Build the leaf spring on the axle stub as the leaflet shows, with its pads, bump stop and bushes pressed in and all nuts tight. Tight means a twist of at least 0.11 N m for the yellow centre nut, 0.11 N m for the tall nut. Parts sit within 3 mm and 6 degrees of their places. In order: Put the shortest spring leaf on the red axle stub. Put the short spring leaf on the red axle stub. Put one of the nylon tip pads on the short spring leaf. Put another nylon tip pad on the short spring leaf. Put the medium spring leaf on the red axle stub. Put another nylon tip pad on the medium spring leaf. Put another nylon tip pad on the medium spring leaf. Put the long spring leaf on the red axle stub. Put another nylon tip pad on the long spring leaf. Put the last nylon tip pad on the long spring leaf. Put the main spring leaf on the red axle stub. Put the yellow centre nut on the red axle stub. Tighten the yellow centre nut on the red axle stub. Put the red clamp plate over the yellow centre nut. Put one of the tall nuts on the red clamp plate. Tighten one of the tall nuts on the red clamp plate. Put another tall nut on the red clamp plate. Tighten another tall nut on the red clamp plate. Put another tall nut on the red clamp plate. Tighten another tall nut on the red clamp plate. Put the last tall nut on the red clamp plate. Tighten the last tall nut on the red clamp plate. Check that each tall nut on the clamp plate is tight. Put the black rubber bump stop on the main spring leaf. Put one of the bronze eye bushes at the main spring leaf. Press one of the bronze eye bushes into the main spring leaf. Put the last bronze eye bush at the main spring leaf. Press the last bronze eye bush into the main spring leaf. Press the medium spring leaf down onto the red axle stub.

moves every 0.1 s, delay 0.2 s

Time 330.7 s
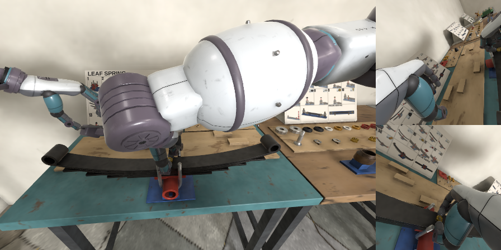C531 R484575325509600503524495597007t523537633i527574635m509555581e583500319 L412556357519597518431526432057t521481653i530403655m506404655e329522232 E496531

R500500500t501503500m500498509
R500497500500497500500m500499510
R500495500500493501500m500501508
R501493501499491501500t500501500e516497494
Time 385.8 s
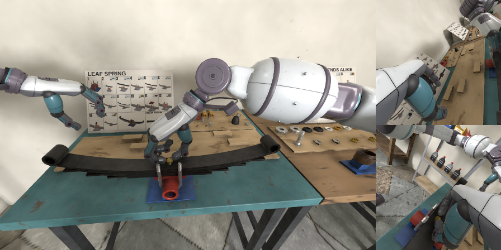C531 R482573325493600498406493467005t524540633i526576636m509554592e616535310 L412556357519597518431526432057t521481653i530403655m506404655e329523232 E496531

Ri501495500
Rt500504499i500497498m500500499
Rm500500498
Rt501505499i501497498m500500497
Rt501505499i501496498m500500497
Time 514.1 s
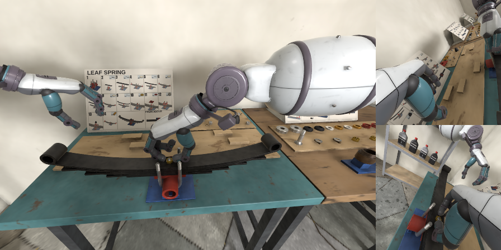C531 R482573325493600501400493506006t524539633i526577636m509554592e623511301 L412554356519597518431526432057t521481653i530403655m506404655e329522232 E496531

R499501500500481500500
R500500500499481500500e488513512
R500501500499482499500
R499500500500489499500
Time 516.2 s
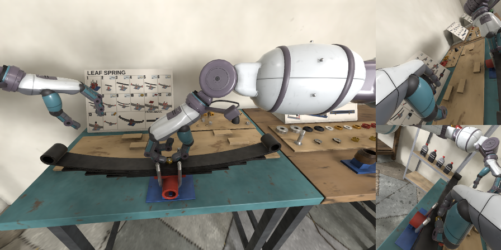C531 R482573325493600499401493486002t524541633i527574636m509554586e620517305 L412555356519596518431526432057t521481653i530403655m506404655e329522232 E496531

R500501500501519500500t501509496
R500501500500519500500i502490495
R501501499500517500500t501510496
R500501499500511500500t501511495i501489494m500500501
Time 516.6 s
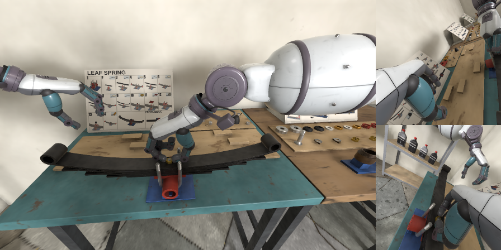C531 R482573325493600501401493514003t524541633i527574636m509555582e622508300 L412555356519596518431526432057t521481653i530403655m506404655e329522232 E496531

Ri502489494
R500501500t501512495i502488494
Rt502512494
Rt501510496i502490495
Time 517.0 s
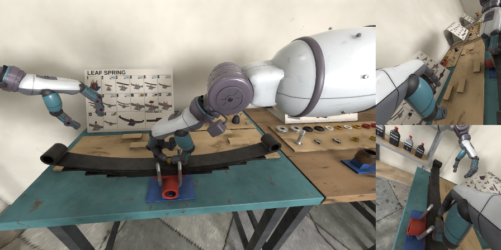C531 R482573325493600501405493531003t524541633i527574636m509555583e623504299 L412555356519596518431526432057t521481653i530403655m506404655e329522232 E496531

Rt501503499i501497499
Rt500499500i500501500
hold
Rt500498500i500502500
Rt500498500
Rt500498500i500502500
hold
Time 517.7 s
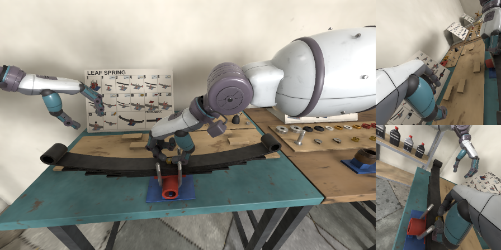C531 R482573325493600501405493530005t524539633i527575636m509555583e623504299 L412555356519597518431526432057t521481653i530403655m506404655e329522232 E496531

R500500500500499500500t499500500i499502499m500499504
R500500500500493500500t500501500m500500507
R500500500500485500500m500500507
R500500501500481500500m500500506
R500500501500481501500i500499500
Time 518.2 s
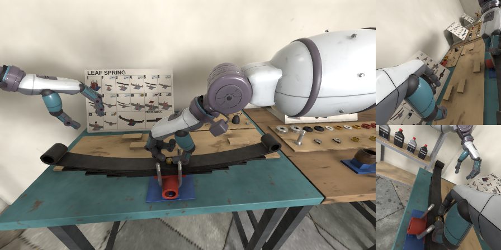C531 R482573325494600501403493523007t524539633i526578635m509554588e623505299 L412555356519596518431526432057t521481653i530403655m506404655e329522232 E496531

R499500501500481500500
R499500500500481500500
R498500500499481500500e491515511
R499501500499481500500
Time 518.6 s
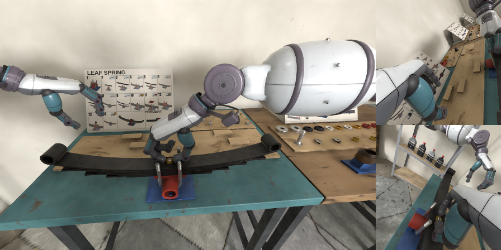C531 R482573325493600500400493495006t524539633i526577635m509554592e622514302 L412555356519597518431526432057t521481653i530403655m506404655e329522232 E496531

R499500500500481500500
R499500500500483500500
R499500500499489499500
R500500500499496499500
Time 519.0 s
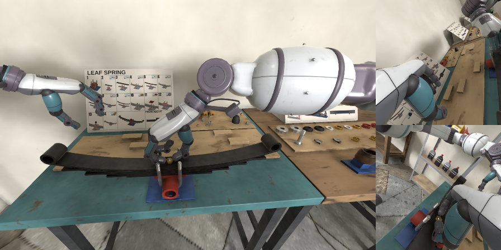C531 R482573325493600498406492468006t524539633i526577635m509554592e618520307 L412555356519597518431526432057t521481653i530403655m506404655e329522232 E496531

hold
hold
Ri501497500
Ri501495500
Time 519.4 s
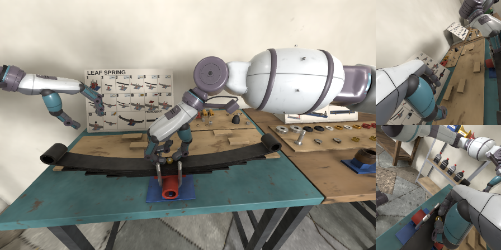C531 R482573325494600497408493462006t524539633i526577635m509554592e616522309 L412554356519597518431526432057t521481653i530403655m506404655e329522232 E496531

hold
Ri499500500
R500501500t500504498i500497498m500500499
Rm500500498
Rt500504499m500500497
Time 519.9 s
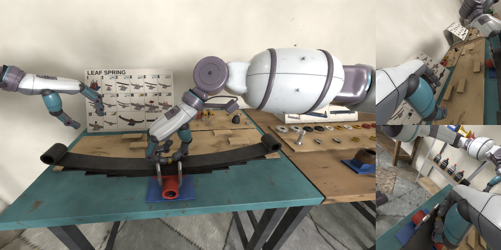C531 R482573325494600497408493462004t524539633i527574636m509554592e616522309 L412555356519596518431526432057t521481653i530403655m506404655e329522232 E496531

hold
R500500500500504500500m500500498e503494497
R500500501500511500500m500500498
R500500501500517500500i501496499m500500497
R501500500500519500500t501505498i501496499m500500497e512484488
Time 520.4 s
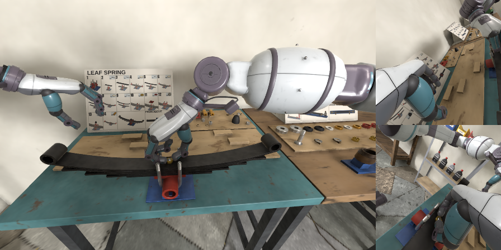C531 R482573324494600497406493466003t524540633i527573635m509554589e616521308 L412555356519597518431526432057t521481653i530403655m506404655e329522232 E496531

R501500499501519500500t501506498i501495499m500500497
R502500500501519500500
R502500500500519501500t502507497i501494497
R502501500500519501500t502508497i501493497e506479488
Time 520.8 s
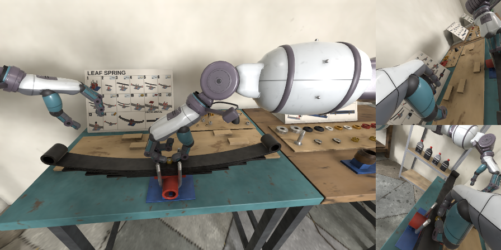C531 R482573325494600499400494493002t524541633i527572635m509554585e620515304 L412555356519596518431526432057t521481653i530403655m506404655e329522232 E496531

R501501499500519500500
R500501499501519500500t501508496i501492496e501482492
R500501500501515500500t501509496i501491496
Rt502510496
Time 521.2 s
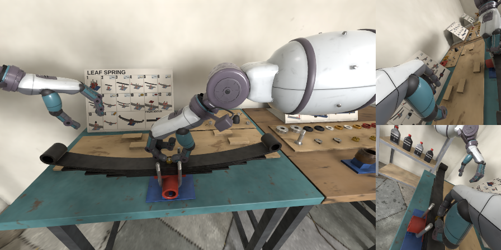C531 R482572325493600501402493521002t524541633i527573636m509554585e623506300 L412554356519596518431526432057t521481653i530403655m506404655e329522232 E496531

R500501500500502500500
Rt502511495i502490495m500500498
Rm500501497
Rt501506498i501495498m500500499
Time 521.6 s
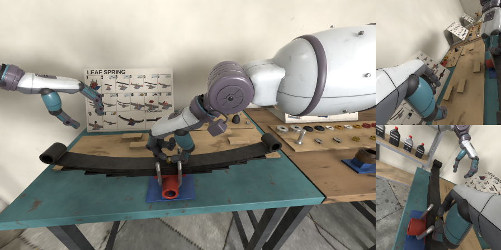C531 R482572325493600502405493530002t524541633i527573636m509554584e623503298 L412554356519596518431526432057t521481653i530403655m506404655e329522232 E496531

Rt499500500i499500500m500500502
Rt500499500i500501500
hold
Rt500498500i500502500
Rt500498500
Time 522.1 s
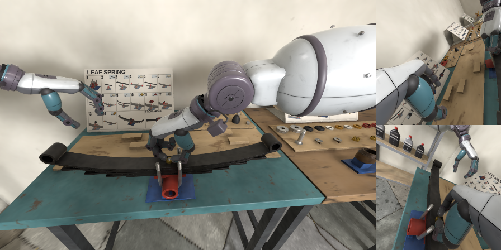C531 R482572325493600502405493530002t523541633i527573636m509555585e623503298 L412554356519597518431526432057t521481653i530403655m506404655e329522232 E496531

Rt500497500i499502500
Rt500499500i499503500m500500503
Rt501501500m500500505
Ri500501500m500500506
R500500500500496500500
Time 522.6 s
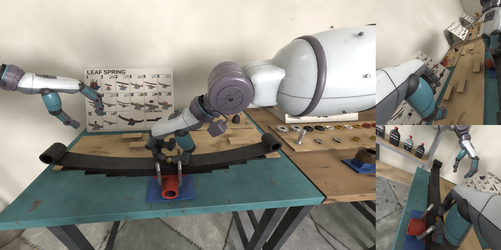C531 R482572325493600502405493530007t523538633i526577636m509555587e623503298 L412554356519597518431526432057t521481653i530403655m506404655e329522232 E496531

R500500500500489500500m499500503
R500500500500483500500
R500500501500481500500
R499501501500481500500
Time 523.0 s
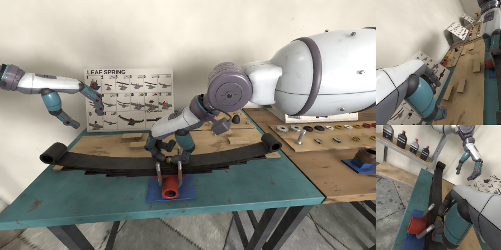C531 R482572325493600501402493520005t524540633i526577636m509554592e623505299 L412554356519596518431526432057t521481653i530403655m506404655e329522232 E496531

R499501501499481500500
R499500500499481500500e491516511
R499500500499481500500
R499500500500481500500
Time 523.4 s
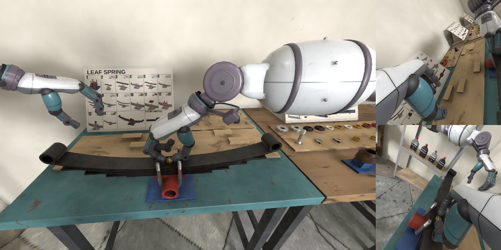C531 R482573325493600499401493492005t524540633i526577636m508554592e622514303 L412554356519597518431526432057t521481653i530403655m506404655e329522232 E496531

R499500501500481499500
R499500501500485499500e488507510
hold
hold
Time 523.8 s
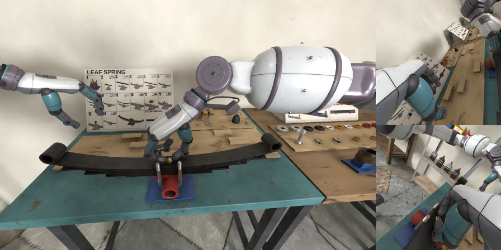C531 R482572325493600498406493465005t524540633i526577636m508554592e617520307 L412554356519597518431526432057t521481653i530403655m506404655e329522232 E496531

hold
Ri500496500
Ri501495500
Ri501494500
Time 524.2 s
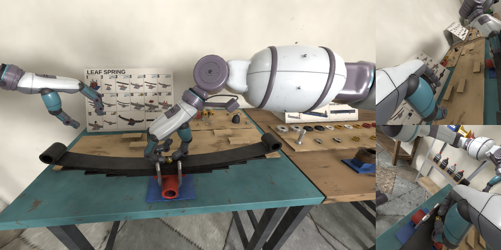C531 R482572325494600498408493462006t525539633i526577636m508554592e616521309 L412554356519597518431526432057t521481653i530403655m506404655e329522232 E496531

Ri500497500
Rt500504498i501496497m500500499
Rt501511495i502491494m500500496
Rt501516493i503485491
Rt501517492i503483490m501500496
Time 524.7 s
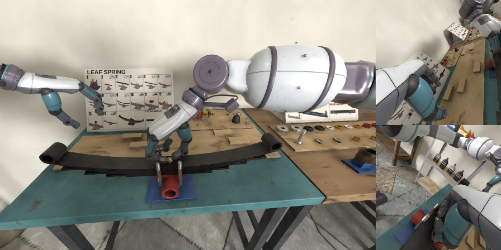C531 R482572325494600498407493463003t525540633i527573636m508554592e616521309 L412554356519596518431526432057t521481653i530403655m506404655e329522232 E496531

Rt501518492i503482490m501500496
Rm500500496
R500501499499503500500m500500496
R501501498500510500500m500500496
